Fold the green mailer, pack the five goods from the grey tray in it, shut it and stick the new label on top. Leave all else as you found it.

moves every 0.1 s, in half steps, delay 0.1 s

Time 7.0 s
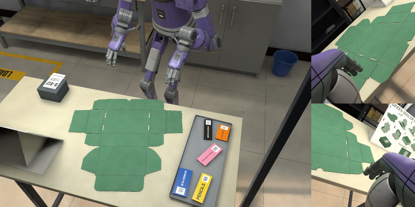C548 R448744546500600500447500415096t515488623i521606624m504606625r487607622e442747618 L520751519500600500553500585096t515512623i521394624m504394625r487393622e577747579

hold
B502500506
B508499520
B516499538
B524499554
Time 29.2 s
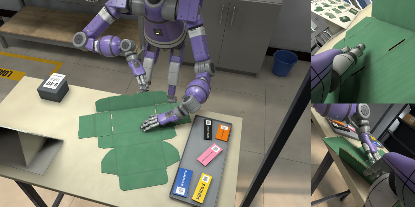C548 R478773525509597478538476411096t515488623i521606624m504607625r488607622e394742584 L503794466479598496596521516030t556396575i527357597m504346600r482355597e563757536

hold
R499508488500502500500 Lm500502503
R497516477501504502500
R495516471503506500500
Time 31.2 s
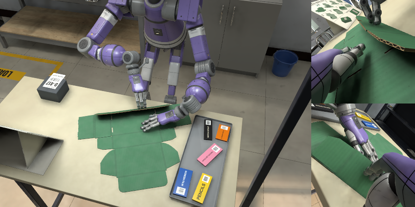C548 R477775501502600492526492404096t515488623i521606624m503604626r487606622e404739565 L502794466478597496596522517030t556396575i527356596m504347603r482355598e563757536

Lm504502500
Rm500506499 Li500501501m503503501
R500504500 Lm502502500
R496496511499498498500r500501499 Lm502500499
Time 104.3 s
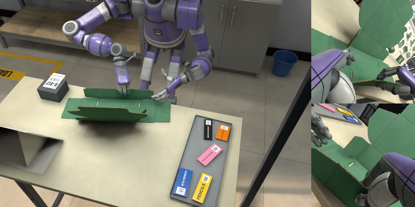C548 R459771510502599486515485402000t517540623i521553626m504551625r488548621e386721576 L499762520408514538531466589096t515536606i521370607m504369608r487369604e574770592

R511500511t499528486 L540510588485500494500e523468608
R509500511 L528512592485502494500e513462611
R509502511 L506514589485504494500
R511500511 L481520583485506494500
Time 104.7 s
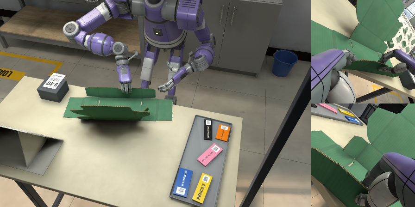C548 R461771513502599486515485402000t516540624i521553626m504551625r488548621e387722575 L505765538409523536530475592096t515536606i521370607m504369608r487369604e577763614

R510500510 L458526563485510494500
L442530533486514495500e494502502
L450526511489514496500e509510473
L476514501e513506477
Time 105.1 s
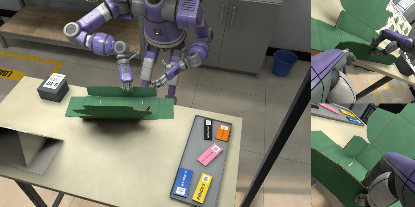C548 R462771514502599486515485402000t516540624i521553626m504551625r488548621e387722575 L496770547413529540536482592096t515536606i521370607m504369608r487369604e574761620

hold
hold
hold
R500502500 L508500484499498498500
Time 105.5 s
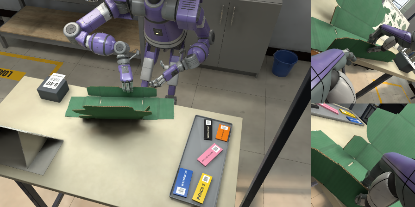C548 R462771514502599486515486402000t516540624i521553626m504551625r488548621e387722575 L494771547414530541537483591096t515536606i521370607m504369608r487369604e576762617

R500504500 L515500468
L518502461497498500500
R500506500 L516502462497500500500
L513500462496500498500
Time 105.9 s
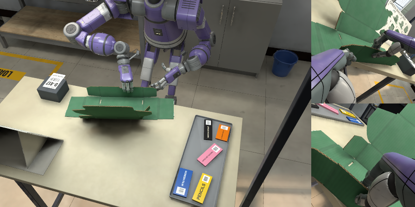C548 R462771514502599486515485402000t516540624i521553626m504551625r488548621e387722575 L497771541414531540536484592096t515536606i521370607m504369608r487369604e577763613

L511500461
L508500458
L504500456500502500500
L500498457500504500500
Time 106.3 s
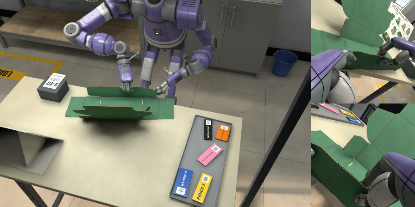C548 R462771514502599485515485402000t516540624i521553626m504551625r488548621e387723575 L499771532414532540537485592096t515536606i521370607m504370609r487369604e579766602

Rt498528486i498478489 L494498456500504500500m500499499
L487498460
L481500462500502500500
Ri498477488 L475500464500504500500i501498498e477514454
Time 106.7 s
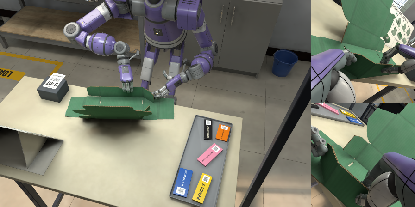C548 R462771514502599485515485402000t516541623i520553626m504551625r488548621e387723575 L497771525415532542539485591096t515536606i521372609m504369608r487369604e578768594

L471500466i501497498e475514458
L466498473500502500500i501497497
L465498481500504500500
L462498487
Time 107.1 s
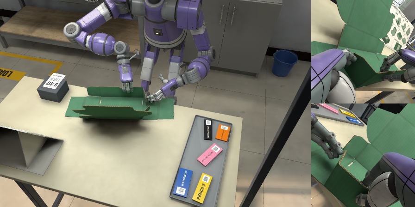C548 R462771514502599485515485402000t516540624i522553626m504551625r488548621e387722575 L491770519416532544541485590096t515536606i521370607m504369608r487369604e574771585

L458500492499502498500
L458500497500502500500
L460500501498504501500
L461500508498504501500i500500501
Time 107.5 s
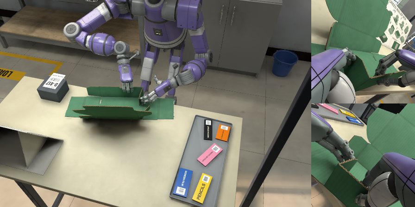C548 R462771514502599485515485402000t516540624i522553626m504551625r488548621e387723575 L483770517417532546543485589096t515536606i521369605m504369608r487369604e569773580

L463500514500504500500
L477500510
L490500503i500501501
hold
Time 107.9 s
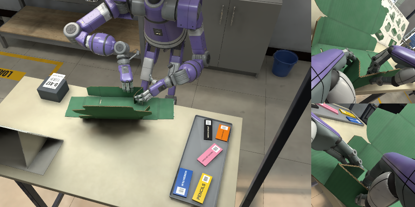C548 R462771514502599485515485402000t516540624i522553626m504551625r488548621e387723575 L477770519418532548545485588096t515536606i521369606m504369608r487369604e565774579

hold
Li501501501
L504500499
L527500492
L553498487i500501501
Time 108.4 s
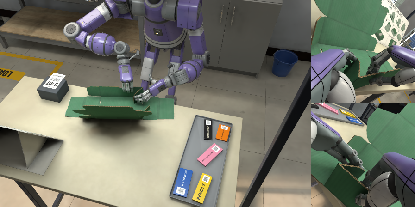C548 R462771514502599485515485402000t516540624i522553626m504551625r488548621e387723575 L477770519418532548545485588096t515536606i521370607m504369608r487369604e565774579

L567498489e538488506
L569496497e538488513
R501506504494500502500 L569498507i499500500e541486524
R502508509487500503500 L563498517i500500499e539484533
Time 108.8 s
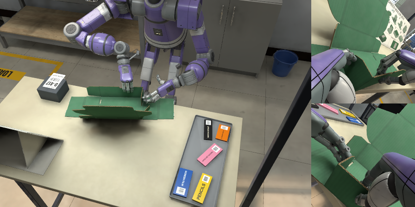C548 R462771514502599485515485402000t516540624i522553626m504551624r488548621e387723575 L491770517418532547545485588096t515536606i521371608m504369608r487369604e574771582

R500508513483500501500 L549498528505494506500e523488553
R501508514483498501500 L530500535508486514500e506494574
R500508513483500501500 L513504543512480521500
R500508510486500501500 L503504546514478525500
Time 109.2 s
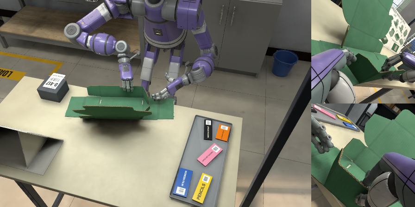C548 R462771516501597475515475404000t516540624i522553626m504551624r488548621e387726578 L500769522415527544541485590096t515536606i521371607m504369608r487369604e577769591

R501508507490500500500 L498504547514478525500
L498504547514478525500e474478594
L496514544514478527500e481472586
L495526536510478530500e481474570
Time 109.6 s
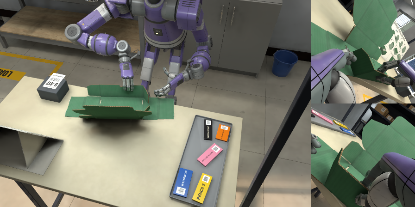C548 R462772517501594467515467407000t516540624i522553626m504551624r488548621e387728581 L500769533405506530528482594096t515536606i521371607m504369608r487369604e571765615

L495540532508480529500e471480558
L492546526506482528500e466488541
Rt498527486i497476487m500495497r501497499 L494550512506486524500e474500515
L496552501503492518500e485510494
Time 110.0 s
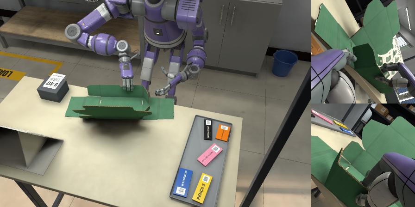C548 R462772517501594467515467407000t516540624i522553626m504551624r488548621e387728581 L498775538402487517519482596096t515536606i521371607m504369608r487369604e566762623

L495548491503496513500e494516479
L493542485503496510500e501516472
L497526470502498506500e515516461
L498512458e524516453
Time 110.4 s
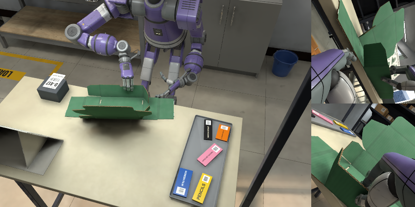C548 R463772517501594467515467407000t516540623i521552625m504550624r488548621e387728581 L497785537404475512517481597096t515536606i521371607m504369608r487369604e564765620

L498504468e519510465
hold
L500500500
hold
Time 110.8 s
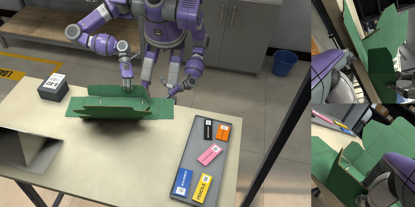C548 R463772517501594467515467407000t516540623i521552625m504550624r488548621e387728581 L497786531404474512517481597096t515536606i521371607m504369608r487369604e567767614

L500498497
L501488494
L499478493e519496495
L499472493e524494494
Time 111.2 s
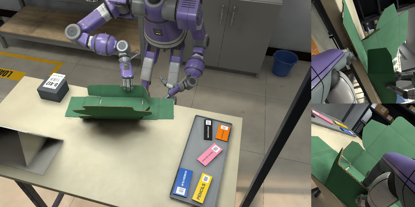C548 R463772517501594467515467407000t516540623i521552625m504550624r488548621e387728581 L497785530404475512517481597096t515536606i521371607m504369608r487369604e569766613

L498470494e519494498
L495470494e515496496
Rm501496499r500498499 L494470495497502500500i501499500e515496493
L492470493495506496500e516498485
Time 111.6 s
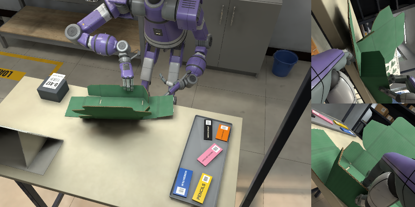C548 R463772517501594467515467407000t516540623i521552625m504550624r488547621e387728581 L497780529404475511517481597096t515536606i520371607m504369608r487369604e572766613

L490470490494508495500i503500501e520500477
L487470487491510492500e527502464
L485474484489512489500i504501501
R500502500 L482476483489514486500i504501501
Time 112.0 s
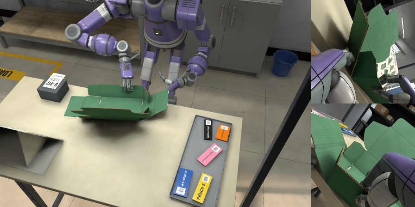C548 R463772517501594467515467407000t516540624i521552625m505550625r488547620e387728581 L495774528404479517521483596096t515536606i519369606m504369608r487370605e577765608

L481478485491514485500i504501501
L478480484492516483500i504501501
L476484486491516482500
L472486486491516482500
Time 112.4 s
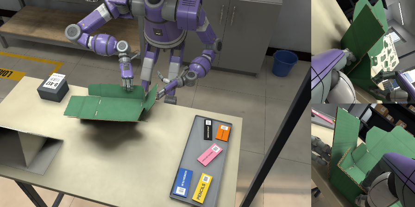C548 R462772517501594467515467407000t516539624i521552625m505550625r488546620e387728581 L491770525404491528529486595096t515536606i521370607m504369608r487369605e585764596

L473490488492514483500
L482494493494508489500
Li500501500
L498500501i498500500
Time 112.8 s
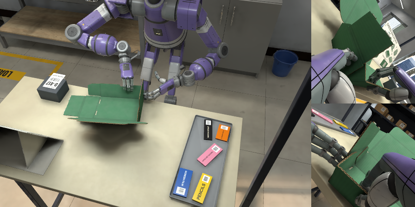C548 R462772517501594467515467407000t516539624i521552625m505550625r488546620e387729581 L486768523407503536536487593096t515536606i524371608m504370608r487369605e590762583

hold
L505498504500502500500m501500501
Rm499498499r500498499 L533494523
R500498500 L561488543t500498503i499503503m501503503r500503503
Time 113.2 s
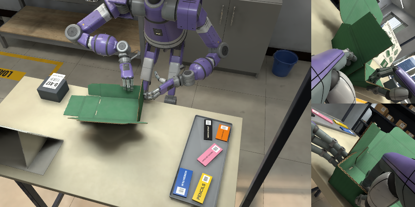C548 R462772517501594467515467407000t516539624i521552625m505550625r488546620e387729581 L487768523407503536535487593096t515536606i522371608m504369608r487369605e590762583

R500496500 L572478560t500498502i500503502m500501501r500505504
R502496499e499492493 L566468563497502500500t500492505i500507504m500503501r500507505
R514496492e510498477 L550466545492504496500t500484509i500511505m500506502r500506504
R529498485500502500500e525510463 L534468521484504492500t500483510i499511506m500507503
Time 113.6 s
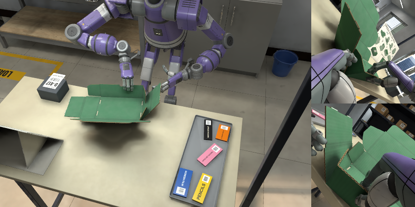C548 R463772516501594467515467407000t515539624i521552625m504550625r488546620e387728579 L501763535407505536536488593096t515531610i521376611m504372610r487375609e601751599

R538500481500504500500 L525476496476506488500t500505497i500497499m500500501r500501501
R538502481500504500500t498528487i498477488r501496498 L520480480469506486500t500506498i500499502m500503505r500503503
R537502482501504502500 L515484471468508485500t500501501m500508508r500504503
R537500482500504500500 L515482471467508483500t500493505i500505504m500511508r500504503
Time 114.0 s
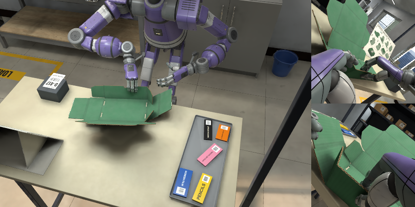C548 R469772513501595467513468406000t515539624i521552625m504550625r488547620e392731573 L506759534409518538538500592096t515528613i521378613m504375613r487378611e604748598

R537498482500504500500 L515482471467506483500t500492505i500505504m500506504r500505503
R537500482e536510465 L515484471467506483500t500497501i500505503m500505503r500504503
R537500482500502500500e539506465 L514484472467506483500t500495503i500505503m500505503r500504503
R537500482500504500500e538508468 L514484472468506485500t500499501i500506504r500504503
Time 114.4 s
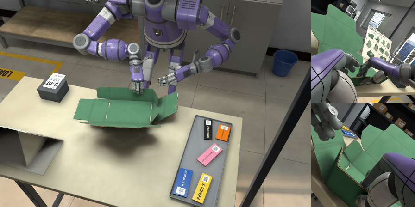C548 R477772509500595468510468406000t515539624i521552625m504550625r488547620e400734565 L509756528414537536544516588096t515520619i521384618m504386621r487384616e607746591

R524500489 L509490483480504490500r500505503
Lt500499500
Lt500498501
hold
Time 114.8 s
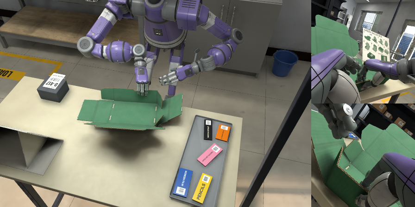C548 R482772507499595468508468406000t515539624i521552625m504550625r488547620e405735561 L511755524419549531548526584096t515518620i521390622m504390623r488389619e608744587

hold
Rt498522491i498483492m501498499 L506494488487502493500t500497501i500503501m500502501r500502501
Rt499508498i499494498m500499500r500499499 L510488477473506485500t500496501i500504501m500501500r500505502
Rt500499500i499500500m500501500r500501500 L514484472467506483500t500485503i500510503m500504501r500505502e514482469
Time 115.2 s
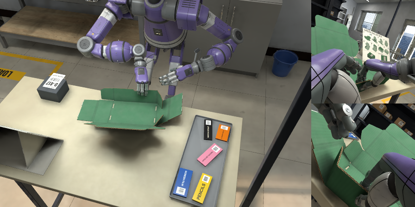C548 R482772507499595468508468406000t515539624i522552625m504550625r488547620e405735561 L511755524420551530549528583096t515516621i521391622m504390623r488390620e608744586

R500496500t499500500i499500500 L514486472467506483500t500497502i501503502m500504502r500503501e512482473
R497476510t499500500i500501500m500501500r500501500 L515484473465506481500r500504500
R496452521t499501499i500500499 L515484473467506483500t500502501i500503501m500503501r500505500
R495440526t500498499i500503499m500503500r500503500 L513486475467506483500t500497501i500506501m500505500r500505500
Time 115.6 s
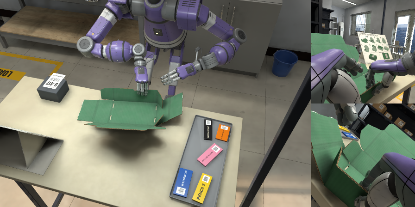C548 R481769508499595468509468406001t515536625i521554626m504552625r488549621e404734561 L515752517430569518558541571096t515510624i521396625m504395625r488397621e611739580

R493444523t500499499i500503499m500504500r500504500e491474492 L513486475467506483500t500492501i500503500r500506500
R486468505507500492500t500493500i500509500m500510500r500511500e478476504 L515486473465508481500t500495501i500498499m500505500
R479494486512498483500t500497500i500504500m500506500 L509488473469506483500t500497500i500496498m500505500r500503500
R472508476516498478500t500492500i500508500m500509500r500509500 L480494475480498488500i500496498m500505500
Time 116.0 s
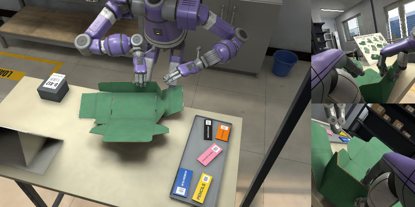C548 R480760512501595469508469405008t515534624i521557625m504556625r487554621e402730560 L518749511438578505566548558087t515505625i521405627m504400625r488403621e612738577

R468508479516498475500t500497500i500503500m500504500r500506501 L450500478494490495500i500499498m499504500r500502500
R465506487514498472500t500492500i500508500m500508500r500509501 L436506479502486499500t500499499i500501498e486502443
R462504497511498471500t500496501i500504501m500504501r500505501 L434508480502484499500t500497501i500495499r500502500e465538449
R456500509508498471500t500492500i500508500m500508500r500508500 L434510480502484499500t500484501i500502501m500506500e443568456
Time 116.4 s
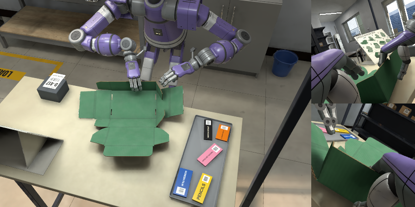C548 R475761508518596480505478402022t515527624i521565625m504565625r487565622e393728569 L511749506443582496566548557083t515503625i521405626m504405625r488405621e611735567

R452498520505498471500t500497500i500503500m500503500r500503500 L433512479503484498500t500497500i500503500m500502500r500502500e428580460
R450492531502498470500t500493500i500507500m500507500r500508500 L433512476503484498500i500505499
R449490539502498470500t500497500i500502500m500502500r500503500 L433514476504484495500t500504499i500502498m501500500r500502500
R448490550502498470500t500492500i500507500m500507500r500507500 L434516477502484493500t500495500i500495500m500503500
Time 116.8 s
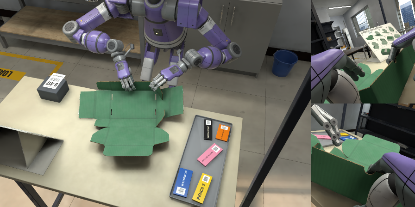C548 R465760513540590484502482402039t515519624i521573625m504573625r487574622e381723590 L495752500446584491559546566075t515497625i521407626m504408625r488407621e593753556

R449492558502498470500t500497500i500502500m500502500r500502500 L434514480502482493500t500487500i500500501m500506500r500503500
R447494566501498469500t500493500i500507500m500507500r500507500 L432514484503480490500t500493500i500498500m500504500
R449496568500498470500t500498500i500503500m500503500r500502500 L436510489501480489500t500496500i500501500m500503500r500503500
R455502560502498473500t500493500i500508500m500507500r500507500 L446506496500482490500t500498500i500502500m500501500r500501500
